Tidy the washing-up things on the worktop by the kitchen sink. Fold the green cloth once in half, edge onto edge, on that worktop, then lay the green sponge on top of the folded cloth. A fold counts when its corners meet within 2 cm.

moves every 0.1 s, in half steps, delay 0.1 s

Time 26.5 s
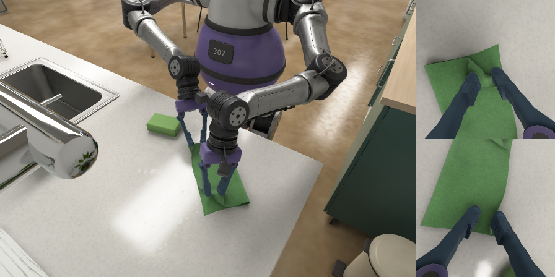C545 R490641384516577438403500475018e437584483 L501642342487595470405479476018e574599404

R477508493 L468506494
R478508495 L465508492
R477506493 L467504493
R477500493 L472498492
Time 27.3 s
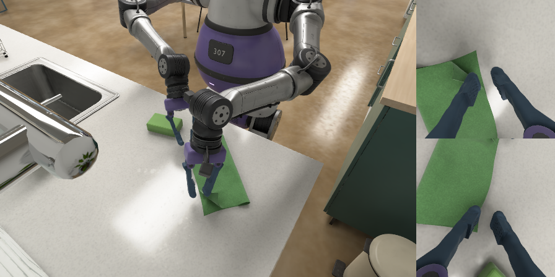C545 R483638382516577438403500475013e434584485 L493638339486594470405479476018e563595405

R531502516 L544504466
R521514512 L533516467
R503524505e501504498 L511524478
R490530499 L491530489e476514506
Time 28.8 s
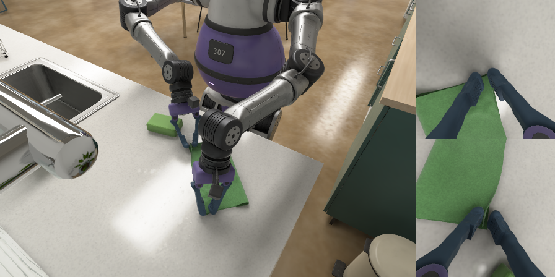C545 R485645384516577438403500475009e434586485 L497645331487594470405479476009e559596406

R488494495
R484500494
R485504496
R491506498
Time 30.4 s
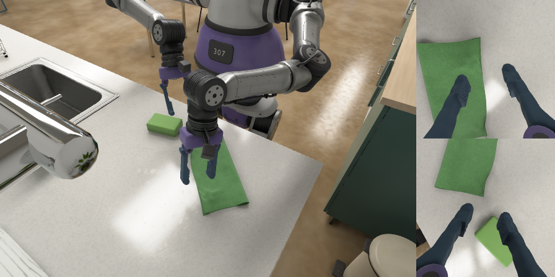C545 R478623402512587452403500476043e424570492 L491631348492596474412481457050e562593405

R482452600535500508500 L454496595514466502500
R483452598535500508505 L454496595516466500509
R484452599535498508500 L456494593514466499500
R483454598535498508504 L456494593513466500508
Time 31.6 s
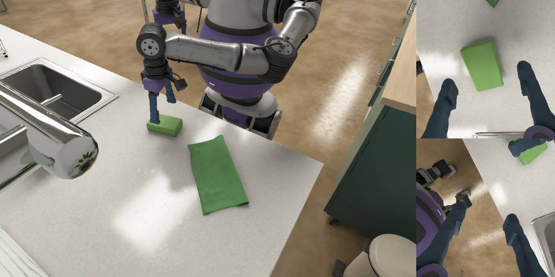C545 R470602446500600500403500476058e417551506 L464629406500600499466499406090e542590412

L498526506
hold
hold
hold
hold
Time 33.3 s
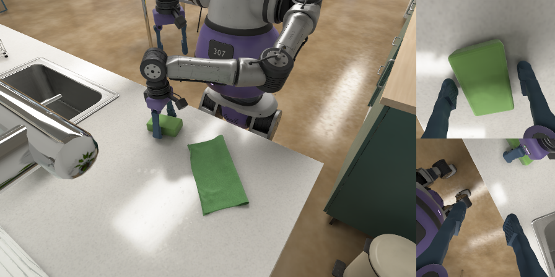C545 R470602445500600500403500476058e417551505 L463645407500600500467500405090e542599413

hold
hold
hold
hold
L500496500
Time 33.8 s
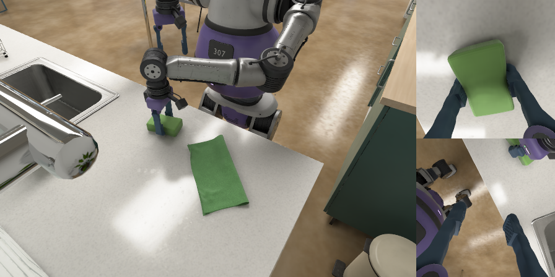C545 R470602445500600500403500476058e417551505 L463645407500600500467500405052e542599413

L500492500
L500480500
L500466500
L500452500
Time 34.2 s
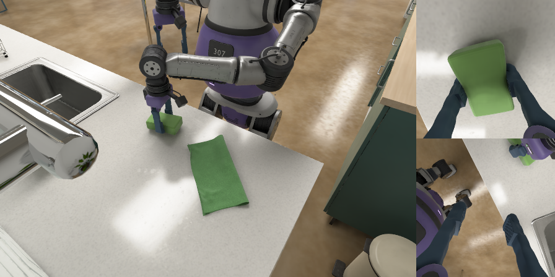C545 R470602445500600500403500476058e417551505 L463642407500600500467500405052e542598413

L500450500
L500468500
hold
hold
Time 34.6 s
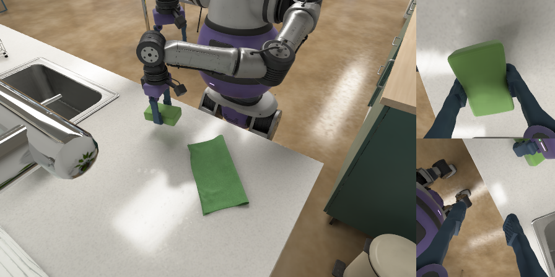C545 R470602445500600500403500476058e417551505 L463634407500600500467500405052e542593412

L507500485500508500500
L517498467500518500500
L526498451500526500500
L529498444500530500500
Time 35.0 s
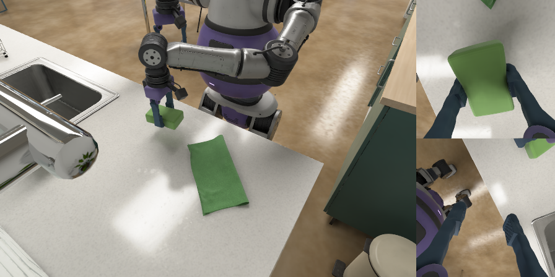C545 R470602445500600500403500476058e417551505 L465634402500600500459500409052e543592412

L536498442500534500500
L540498443500536500500
L542498447500534500500
L543496452500534500500
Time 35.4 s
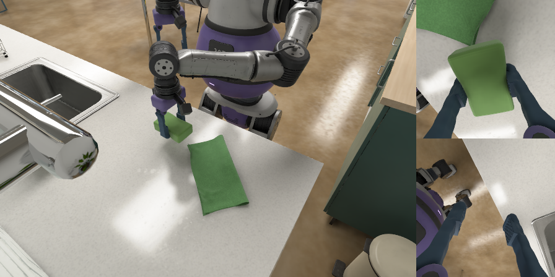C545 R470602445500600500403500476058e417551505 L474633390500600500437500423052e549591409

L546496455500536500500
L547496456500536500500
L549498457500536500500
L549498457500536500500
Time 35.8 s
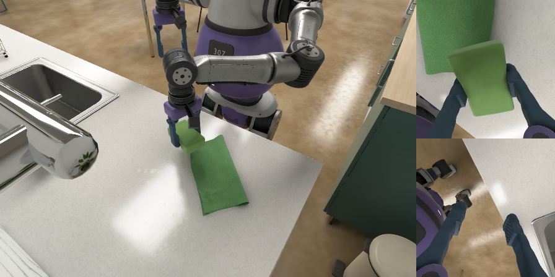C545 R470602445500600500403500476058e417551505 L484633380500600500418500443052e558590406

L546498458500534500500
L546498458498534499500
L545504459498532499500
L542514459500526500500
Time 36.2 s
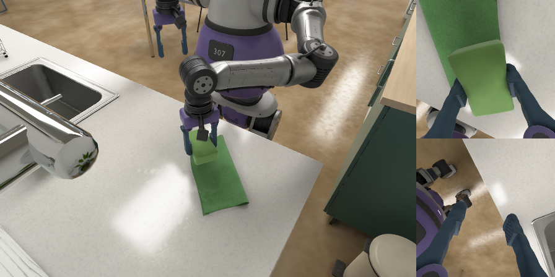C545 R470602445500600500403500476058e417551505 L494632370500600500406500466052e565589404

L537532463500516500500
L530546468
L520548480
L508542494500500500533
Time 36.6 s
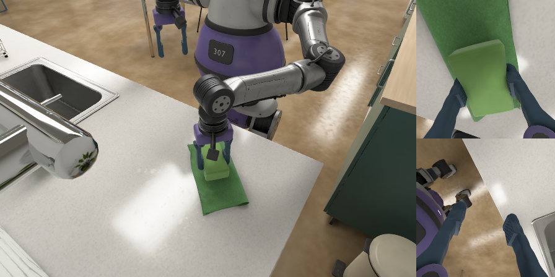C545 R470602445500600500403500476058e417551505 L502640363500600500403500476052e570591404

L501524498
hold
hold
hold
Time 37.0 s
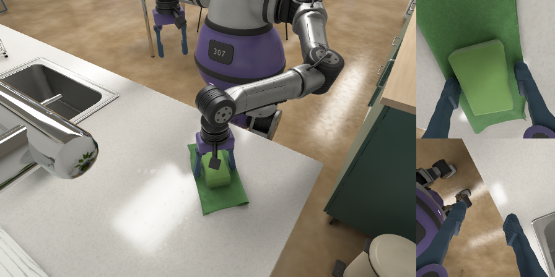C545 R470602445500600500403500476058e417551505 L502645362500600500403500476085e570593404

hold
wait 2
L500476500
L502450501
L504428508
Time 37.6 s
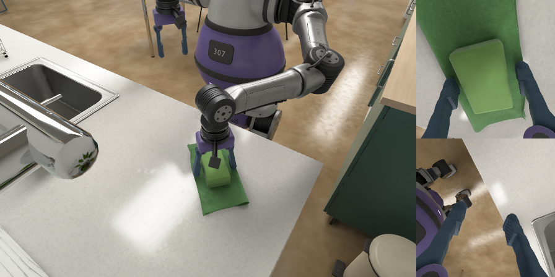C545 R470602445500600500403500476058e417551505 L502642362500600500403500476085e570593404

L510418516500500500504
L523422538
L536434559501500498507
R500500500 L544442569e564474499
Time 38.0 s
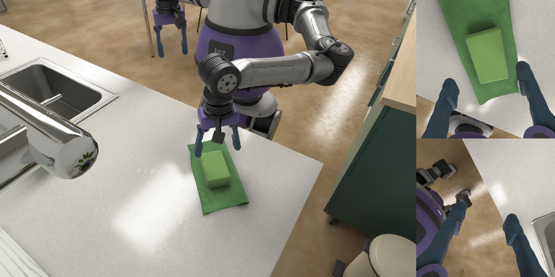C545 R470602445500600500403500476058e417551505 L505626367500600499403500476089e575586403

L546446570501500498504e567460504
L546448573e564450507
L546450573503500500500e559452511
L541452566e551466511
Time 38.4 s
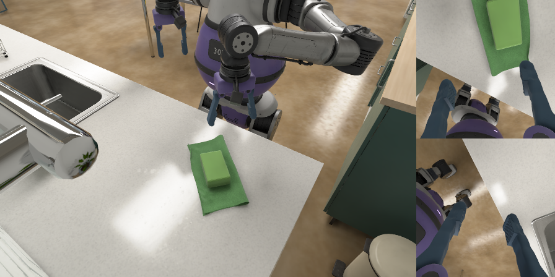C545 R470602445500600500403500476058e417551505 L514613382500600499403500476096e589578403

L535458558503500500504e539464512
L526470543
L517482527
L507492514
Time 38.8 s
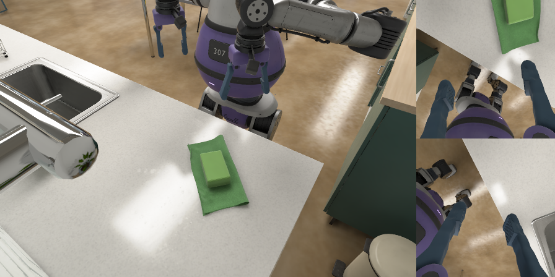C545 R470602445500600500403500476058e417551505 L522604394500600499403499476100e599571406

hold
hold
L500500500
hold
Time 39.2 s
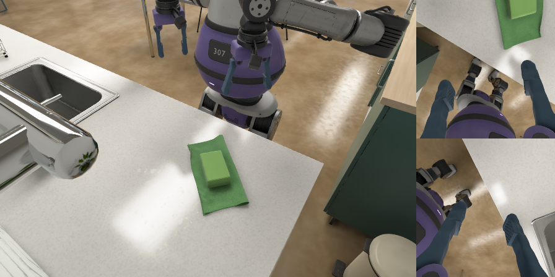C545 R470602445500600500403500476058e417551505 L523603396500600500403500476100e600570406

hold
hold
hold
hold
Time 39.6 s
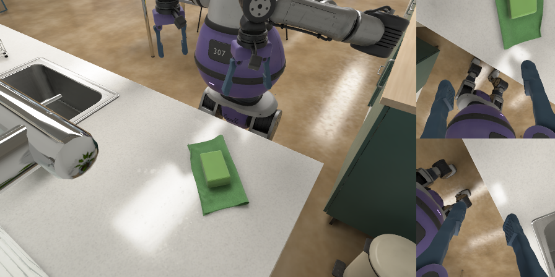C545 R470602445500600500403500476058e417551505 L523603396500600500403500476100e600570406

hold
hold
hold
hold
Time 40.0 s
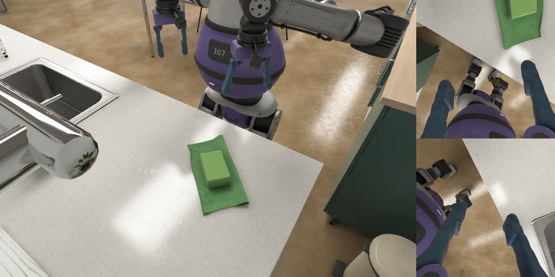C545 R470602445500600500403500476058e417551505 L523603396500600500403500476100e600570406

done
